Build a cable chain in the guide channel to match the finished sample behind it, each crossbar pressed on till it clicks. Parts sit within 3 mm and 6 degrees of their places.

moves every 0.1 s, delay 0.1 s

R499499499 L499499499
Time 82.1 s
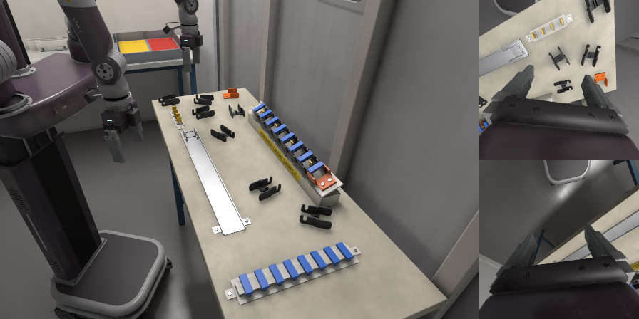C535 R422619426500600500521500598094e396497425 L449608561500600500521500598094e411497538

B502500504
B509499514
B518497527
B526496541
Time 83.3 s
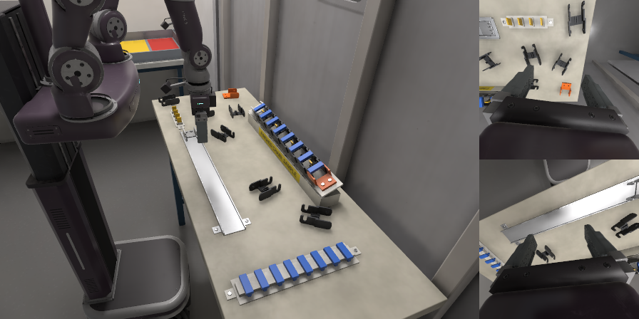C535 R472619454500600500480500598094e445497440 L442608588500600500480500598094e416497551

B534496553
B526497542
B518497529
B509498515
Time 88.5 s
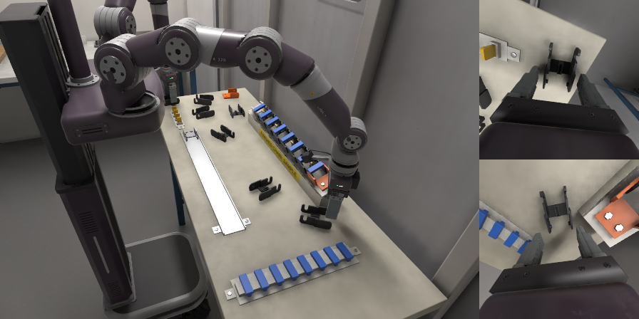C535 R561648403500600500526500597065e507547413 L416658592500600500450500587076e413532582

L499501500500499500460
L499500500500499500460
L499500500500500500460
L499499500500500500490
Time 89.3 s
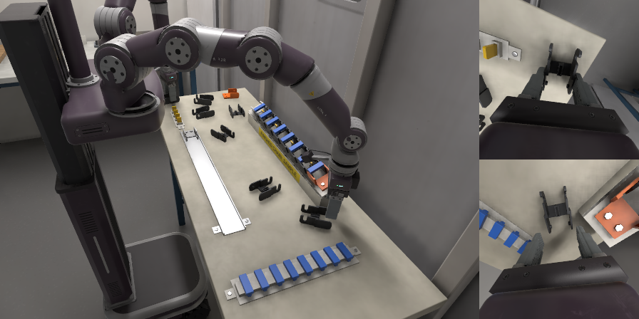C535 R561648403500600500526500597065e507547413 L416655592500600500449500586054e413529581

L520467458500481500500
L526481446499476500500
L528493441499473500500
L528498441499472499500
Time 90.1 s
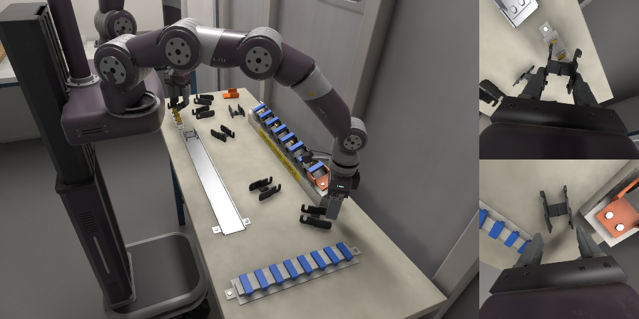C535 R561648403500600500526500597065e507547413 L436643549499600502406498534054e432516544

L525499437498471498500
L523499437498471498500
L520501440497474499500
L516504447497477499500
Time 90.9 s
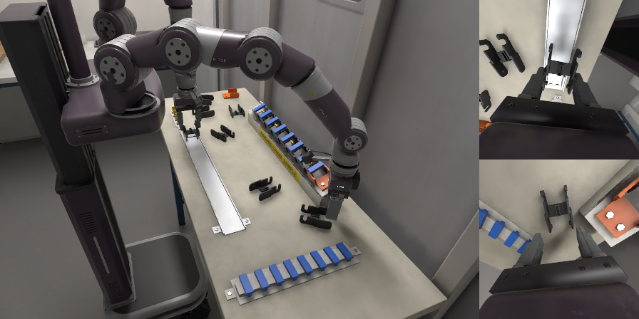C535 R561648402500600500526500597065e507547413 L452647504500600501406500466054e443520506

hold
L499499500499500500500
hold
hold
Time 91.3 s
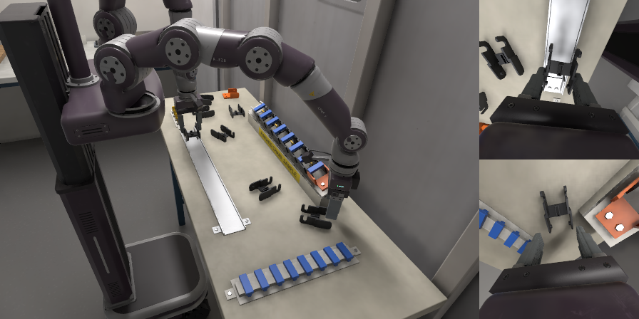C535 R561648403500600500526500597065e507547413 L452648503500600500407500464054e443521505

R499500501 L499500500
R499502501 L499501501
R500503502500499500500 L500502501
R500503503 L502503502
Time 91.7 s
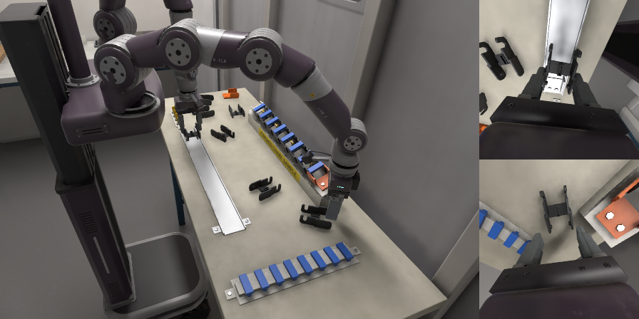C535 R561649403500600500526500597065e507548413 L452648503500600500407500464054e443522506

R499504502 L502503502
R499503501500500499500 L500503501
R498503500 L499503500
R498503500 L499502500
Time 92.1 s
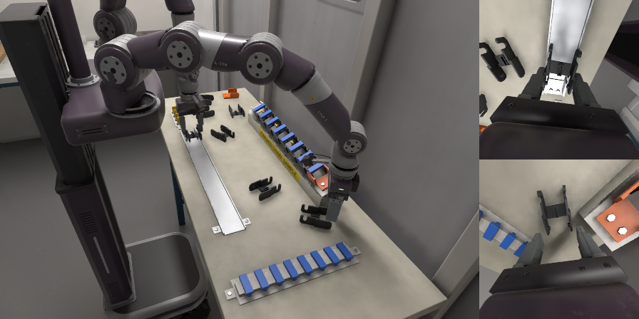C535 R561651403500600500525500597065e508550413 L453650504500600500407500464054e444524506

R498504501 L498503501
R499504501 L499504501
R499504501 L499505501
R499504501 L499505500
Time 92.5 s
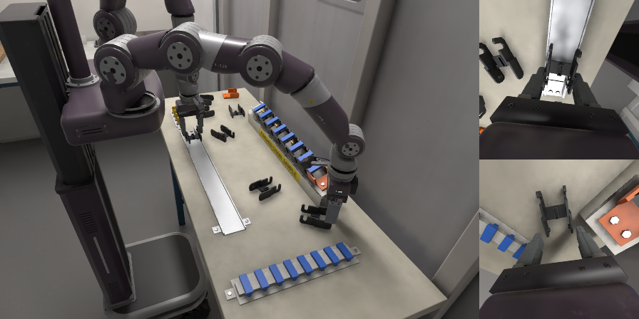C535 R561653403500600500525500597065e508552413 L453652504500600500407500464054e445526506

R499503501 L499505500
R498503501 L499504501
R498504501 L499505501
R499504500 L499505501
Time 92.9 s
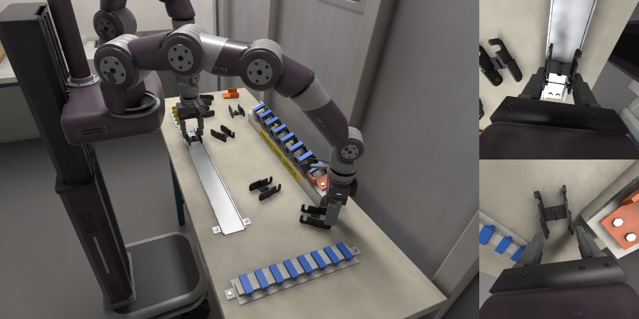C535 R561655404500600500525500597065e508553414 L453654504500600500407500464054e445527506

R500504500 L499505500
R499504500 L499505500
R498504501 L499505500
R499503501 L499505500
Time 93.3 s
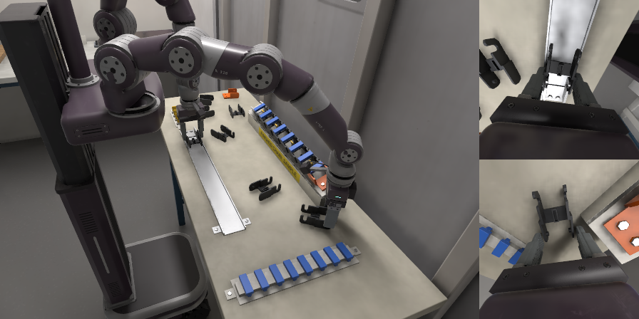C535 R561657404500600500525500597065e508556413 L453657504500600500407500464054e445530506

R499502501 L499504500
R499501500
R499498500 L499499500
hold
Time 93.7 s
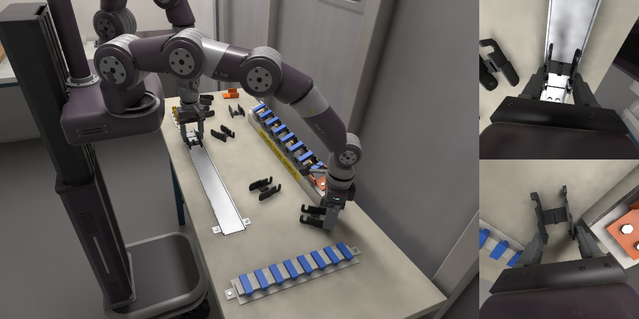C535 R561659404500600500525500597065e508557414 L453658504500600500407500464054e444532506

hold
hold
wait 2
R499500500 L499500500500500500521
R499500499500500500460
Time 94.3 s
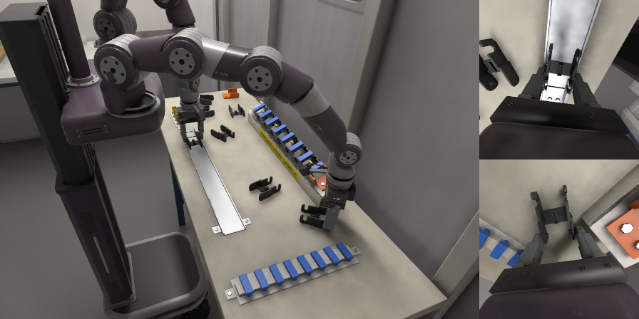C535 R561659404500600500525500597065e508557413 L453658504500600500407500464054e444532506

R499500499500500500460
R499499500500500500460
R499499501500500500490 L499499501
R499497501500500500490 L499498501
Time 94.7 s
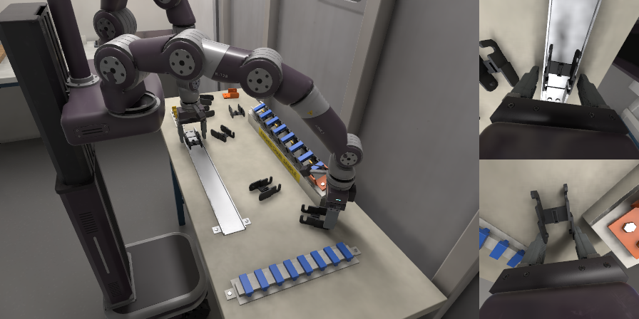C535 R561659403500600500525500597055e508558413 L453658504500600500407500464075e445532506

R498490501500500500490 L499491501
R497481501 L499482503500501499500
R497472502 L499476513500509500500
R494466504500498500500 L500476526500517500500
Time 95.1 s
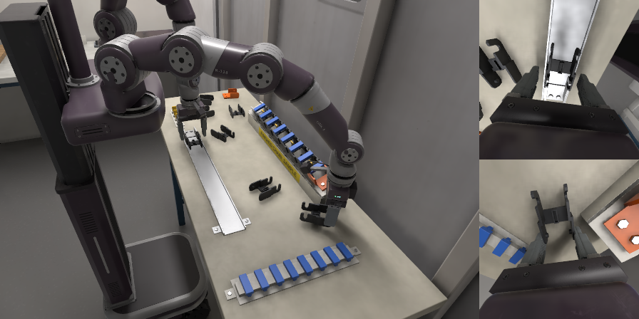C535 R561655403500600501525499597055e508554413 L454654504500600500406500465075e444528506

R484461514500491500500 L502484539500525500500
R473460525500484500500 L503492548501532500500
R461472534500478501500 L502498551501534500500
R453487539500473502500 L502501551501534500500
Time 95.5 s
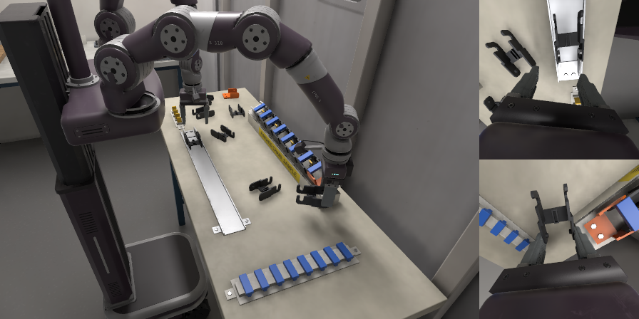C535 R553638411502600500508500600056e502530419 L456647522501600499400501507075e445520524

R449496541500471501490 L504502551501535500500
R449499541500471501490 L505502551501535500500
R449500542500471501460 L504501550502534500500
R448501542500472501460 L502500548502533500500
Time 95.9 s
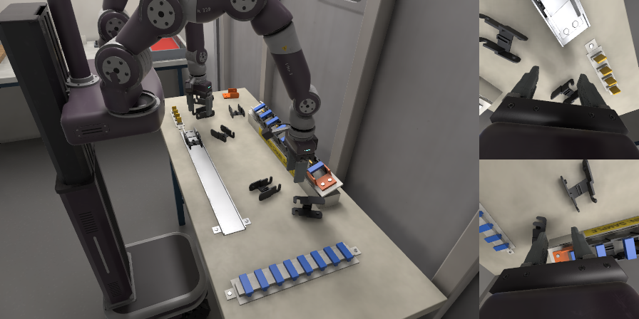C535 R535637426501600500471501596047e497520427 L458647541500600499413501550075e448521538

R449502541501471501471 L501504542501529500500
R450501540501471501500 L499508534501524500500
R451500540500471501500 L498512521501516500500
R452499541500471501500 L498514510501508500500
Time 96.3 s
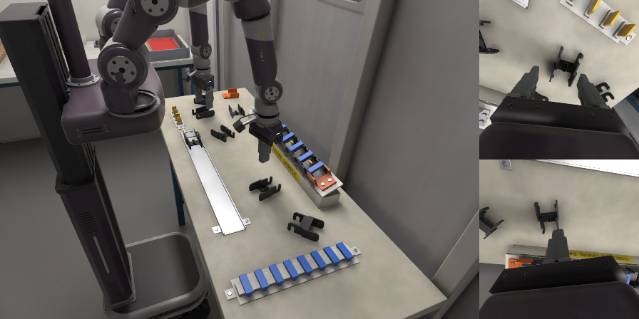C535 R511637447501600500430501572000e488513444 L460649561500600499445501583075e450524555

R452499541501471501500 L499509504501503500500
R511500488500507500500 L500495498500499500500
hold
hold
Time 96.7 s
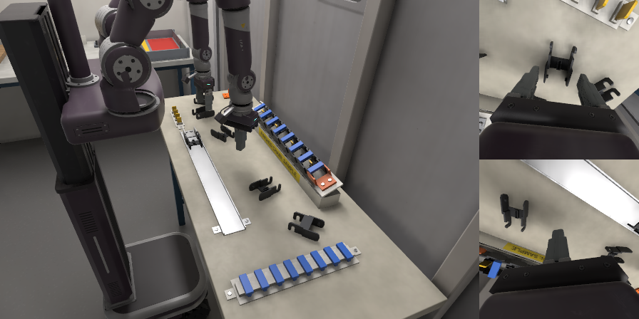C535 R503637455502600499419502558000e485513448 L459651562500600499448501585075e451525556

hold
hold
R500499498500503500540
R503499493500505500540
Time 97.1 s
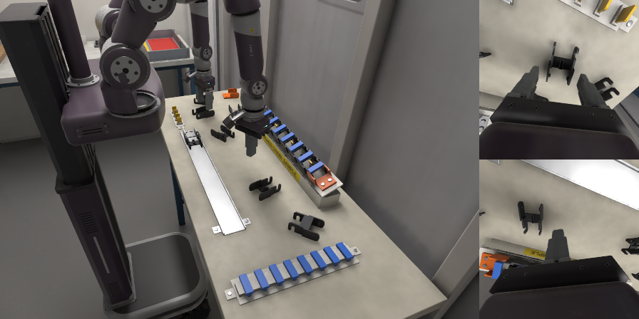C535 R507637450501600499424501565000e487513445 L460651562499600499447500585075e451524555

R508500486500509500540
R512501481500513500528
R515501475500518500500
R518501471500522499500
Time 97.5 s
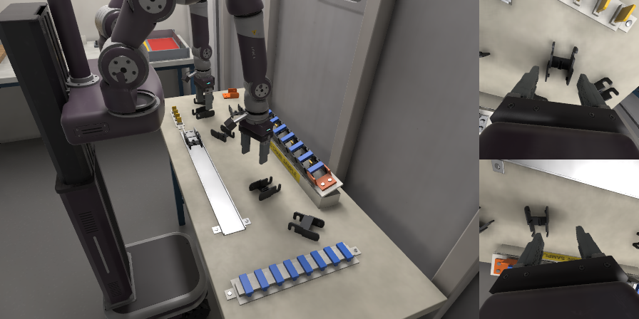C535 R510638445501600499433501574067e489514441 L460651562499600499447500585075e451524555

R520501468500524499500
R521501467500524500500
R521501467500525500500
R521500467500525500500
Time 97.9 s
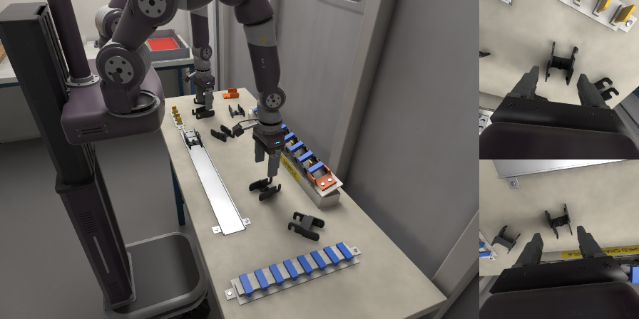C535 R519638432500600500462500592067e492516431 L460651562500600499447500585075e451524555

R521500467500525499500
R520501466499525499500
R520501467499524500500
R520501468500524500500
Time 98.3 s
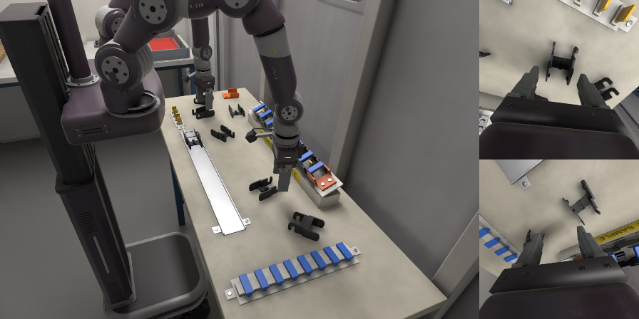C535 R528639418500600500499500600067e495520421 L460651561500600499447500585075e451524555

R519501468500524499500
R518502470499523499500
R515508476499518500500
R510516484499513500500
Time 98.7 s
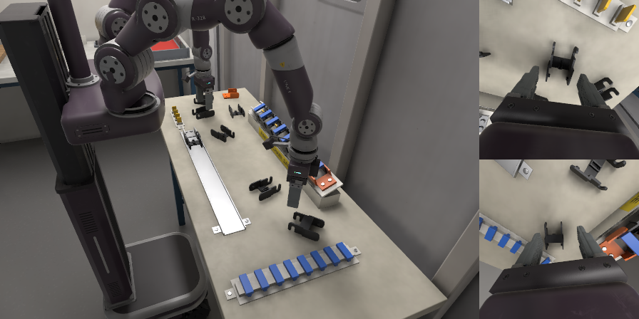C535 R536640404500600500534500594067e498525413 L460651561499600499447500585075e451524555

R505522492
R502523497500502499500
R500518500
R498511501
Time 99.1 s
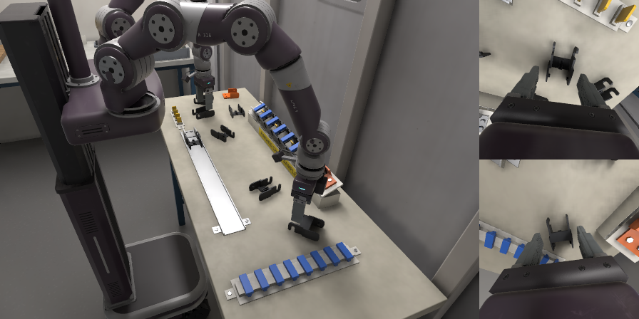C535 R540649399500600500545500589067e501535409 L460651561499600500447500585075e451524555

R499504501
hold
hold
hold
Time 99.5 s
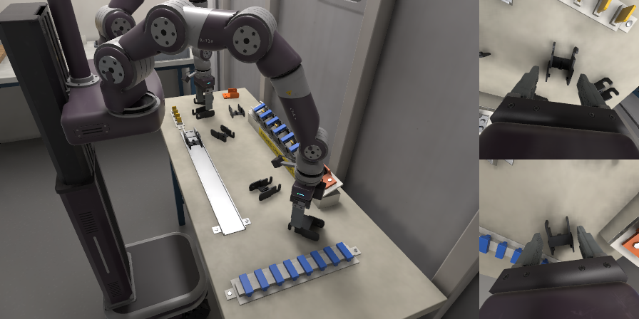C535 R540652399500600500545500589067e502537409 L460651561499600499447500585075e451524555

hold
R497503500
R497508499
R498510499
R499510499
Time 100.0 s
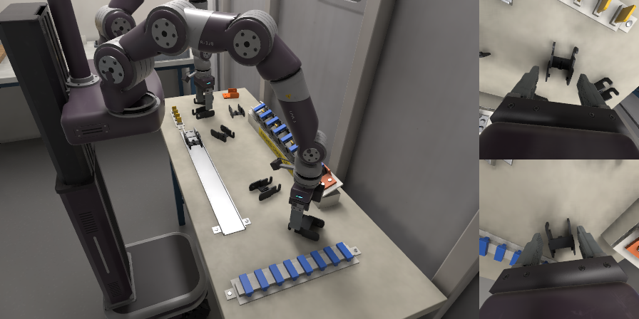C535 R539655399500600500545500589067e502539409 L460651561499600499447500585075e451524555

R499508500
R499506500
R498503501
R498501500
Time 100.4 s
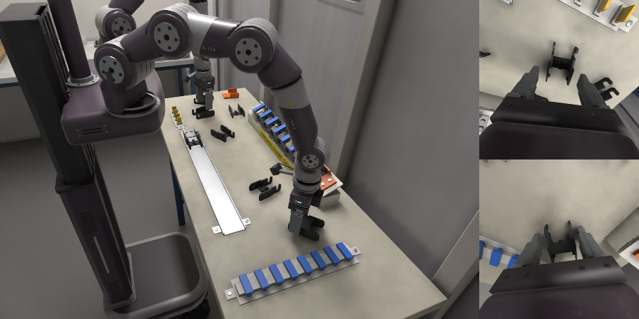C535 R539659399500600500545500589067e503542409 L460651561499600500447500585075e451524555

hold
R499499500500500500460
R499499501500500500460
R499499501500500500460
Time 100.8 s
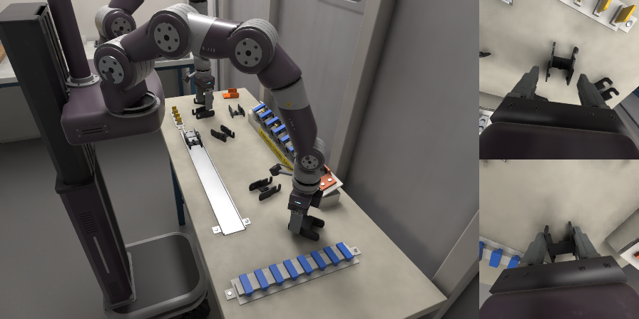C535 R539659399500600500545500589047e503542408 L460651561499600500447500585075e451524555

R499499500500500500490
R499499500500500500490
R499499500500500500490
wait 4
R499494500
R499487500
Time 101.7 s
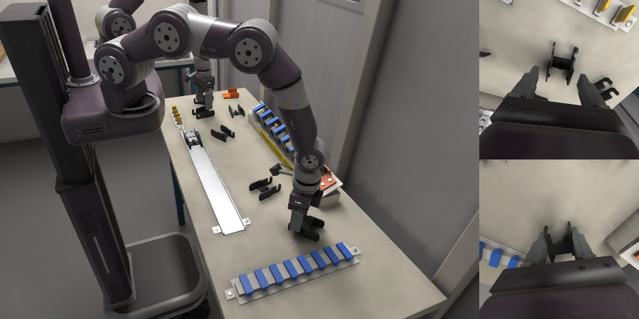C535 R539659399500600500545500589047e503542409 L460651561499600499447500585075e451524555

R499477500
R500467501
R502457502499500499500
R507452503499501496500
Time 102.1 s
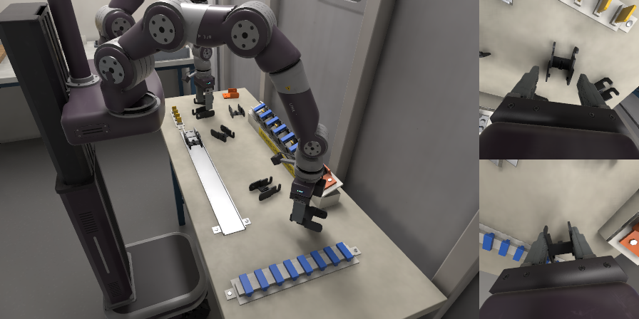C535 R540645399501600499545500589047e500531410 L460651561499600500447500585075e451524555

R518456506499504490500
R528467508498506485500 L499499500
R535478510498507480500 L499494500
R537486512499507477500 L499488500
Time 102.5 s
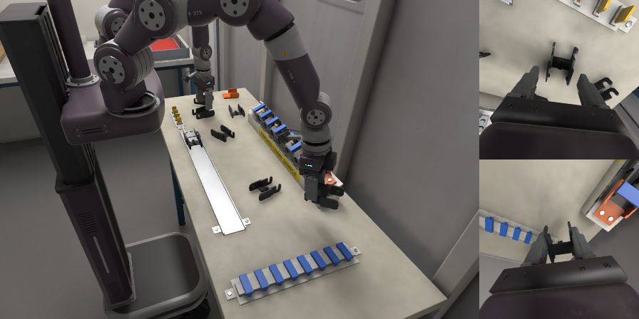C535 R549631402518598496550494586047e496521413 L459650561499600499447500585075e451524555

R536491514500507475500 L499479500
R531494516501508474500e495509512 L499470501500500499500e496488496
R521492519503508473500e496508508 L504461505502497497500e484467489
R511487524505506472500 L510458510504495494500e479466485
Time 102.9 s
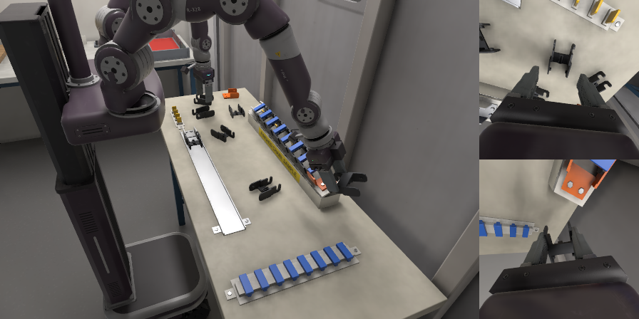C535 R564628408551586492555475580047e494522418 L460640562500600500447500585075e448516554

R505483527507505472500e488507513 L520468516506491490500e489482492
R502482526508504473500 L528482522508488487500
R500484526508500477500 L529491523508488486500
R498485526507497481500 L528493521507489486500
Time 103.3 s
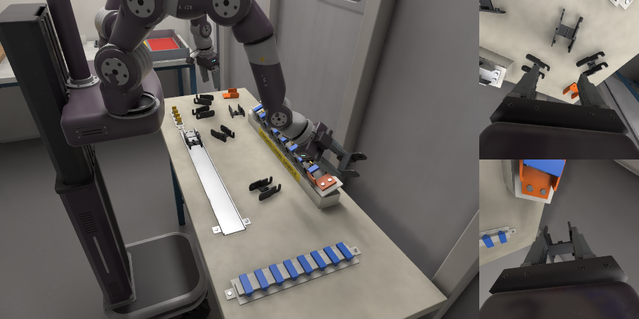C535 R566621419580560495545447572047e490524423 L470628569516598511435502576075e442506550

R495485527507494483500 L528493519506489486500
R492482531508491484500 L530492519506488483500
R490482535508488485500 L532491521506487481500
R488483536507487487500 L532491523506487479500
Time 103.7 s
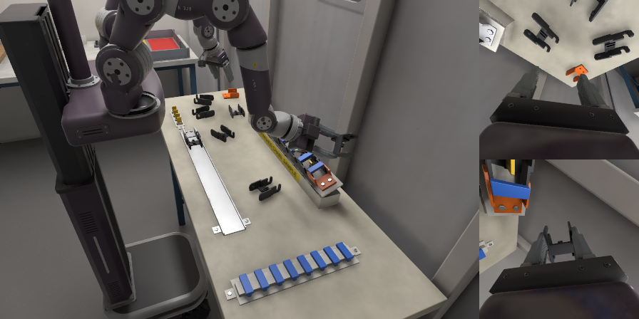C535 R564615432592539509523432569047e489526427 L483626578534591524424511564075e442508549

R487485537507486489500 L532491523506487478500
R486487537507485491500 L532490521505489477500
R485488535507484491500 L532489515504492475500
R484489533507485491500 L531488505503497474500
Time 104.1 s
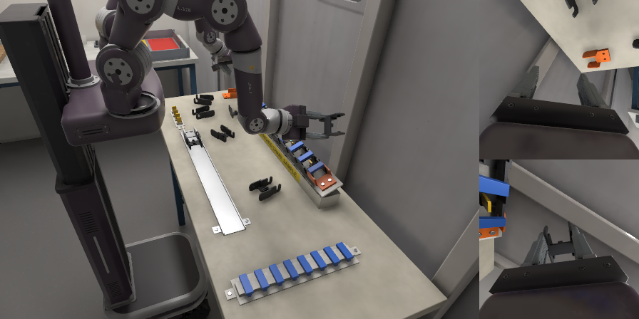C535 R559609447592523530498423564047e488528429 L497622587555574538421533552075e445513551

R483489533507485492500 L528489493502503475500
R482491532508484493500 L524490482500509478500
R481494531508484494500 L520491473499513481500
R480496530509484496500 L518491469498515482500
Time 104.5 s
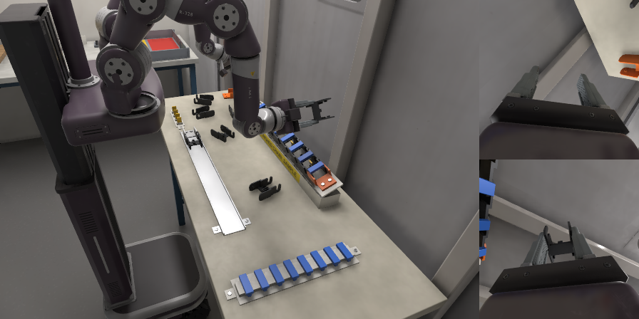C535 R552605462585509552476418552047e488532430 L509618583579551534439556556075e448520553

R479496528509484497500 L516492468496516483500
R479495528509484496500 L515492468495516485500
R480496528509485496500 L514493468494516486500
R480499527508484499500 L512493468493516486500
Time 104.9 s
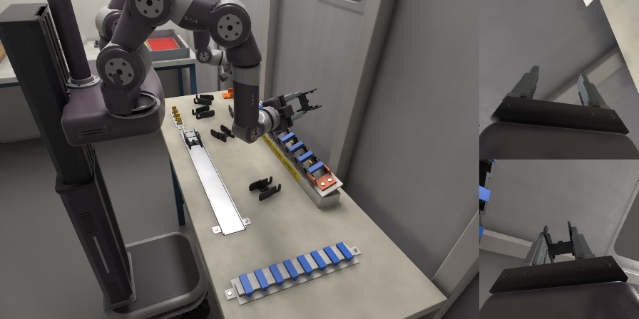C535 R544603474571497570462414534047e490537432 L517614569594533512467571563075e450527555

R480502526506484501500 L510492469492516487500
R481505525503484504500 L507492469491517489500
R481507524501483506500 L504492470491517490500
R481507524501482507500 L502492471490517491500
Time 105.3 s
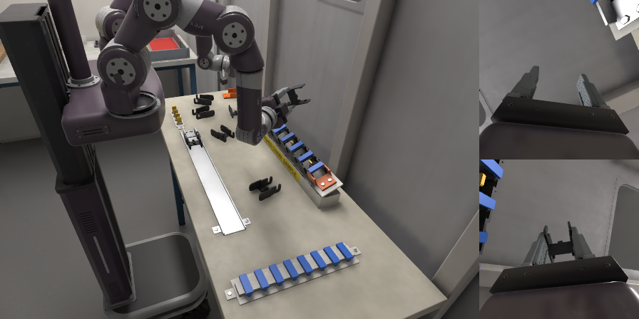C535 R536604486553493584459411518047e492541435 L521611556598516486495582557075e453534556

R481506522501483508500 L500492471490517492500
R479504520500483508500 L498493471489518493500
R477501518499482508500 L495494472489518495500
R475499515499482508500 L493494474489518497500
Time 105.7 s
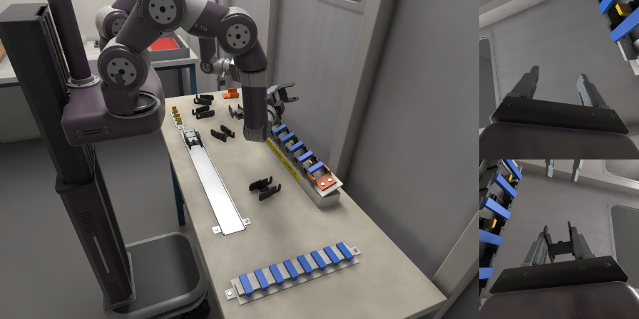C535 R528607496531497595467406508047e493542437 L521608544592502461516589542075e454540558

R473498513499482508500 L490495474490518499500
R472497511499482509500 L487495474491518501500
R471496509499483509500 L483494474492518504500
R468496506499483508500 L480495476493518506500
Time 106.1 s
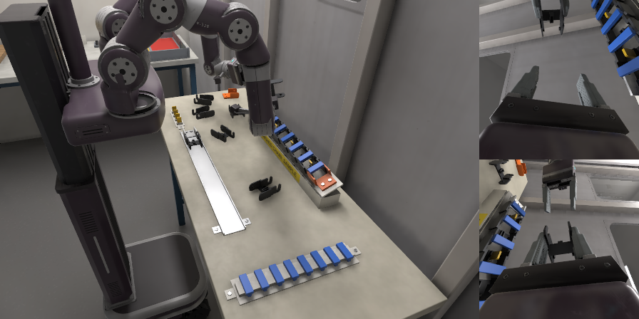C535 R517606501506501600479402502047e494540439 L517606533579495439524594524075e456543558

R465495503499483508500 L477496479493518508500
R463496500498484508500 L472496485494518509500
R464496498498485507500 L468496493495518509500
R469496497499486506500 L466497502496517509500
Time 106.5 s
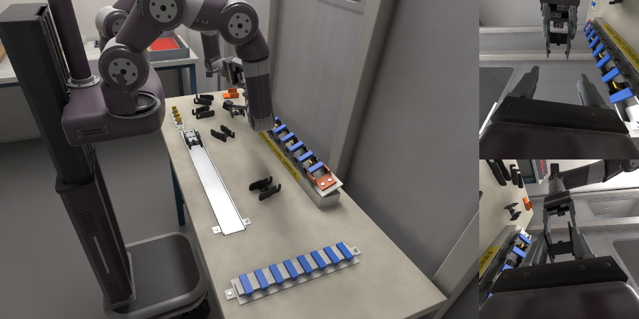C535 R503604503482502598490400500047e494538441 L506604525562497421516598509075e455541559

R474497498499488506500 L465498507497516509500
R479498499499491505500 L467497507497516509500
R483498499500493503500 L474497499497514508500
R489498499501495502500 L488498482498510505500
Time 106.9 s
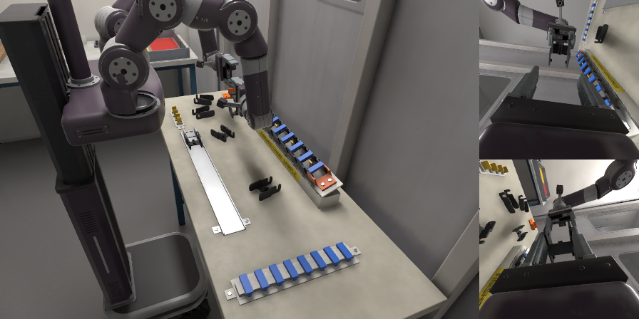C535 R492603503467501595498400501047e493537442 L492603528542500409504600502075e450539565

R494499499 L501498471499505502500
R498499498500499501500 L507499471499502501500
L506499477
L504499485
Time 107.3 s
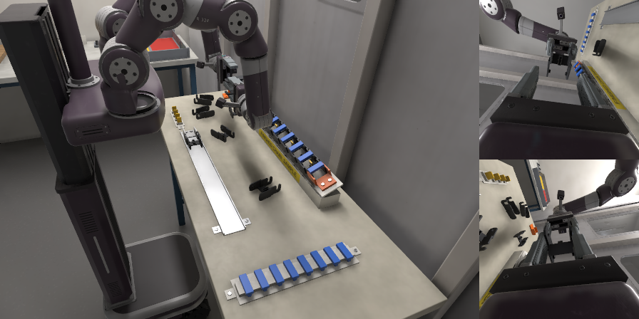C535 R490603502464500593500400500047e493537443 L493603517536500407500600500075e454538560

R498499500 L502499492
L500499496
hold
hold
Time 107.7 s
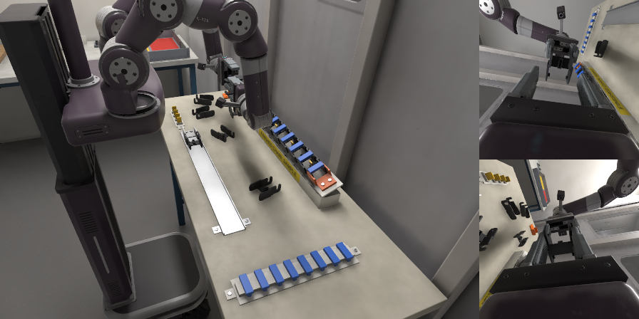C535 R490603502464500593500400501047e493537443 L494603514536499407500600500075e456538557

L503500495
L506500490
L507500486
L507499485
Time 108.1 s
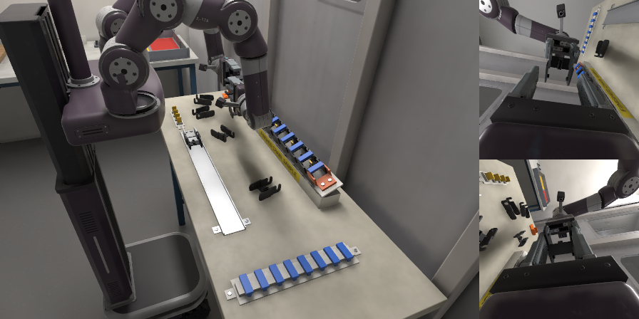C535 R490603502464500593500400501047e493537443 L496603511536499407500600500075e458538555

L505499486
L503499490
L502499494
L501499496
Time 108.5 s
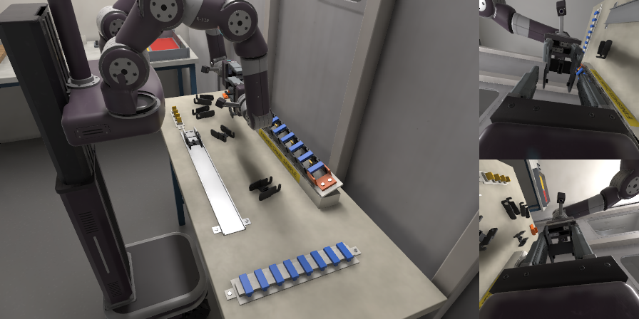C535 R490603502464500593500400500047e493537443 L498603506536499407500600500075e460538551

hold
hold
L499499500500500500460
L499499500500500500460
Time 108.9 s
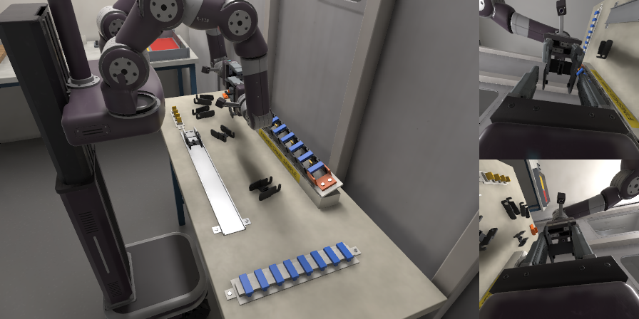C535 R490603502464500593500400500047e493537443 L499603506536499407500600500074e460538551

L499499499500500500460
L499499499500500500490
L499499499500500500490
L498499500500500500490
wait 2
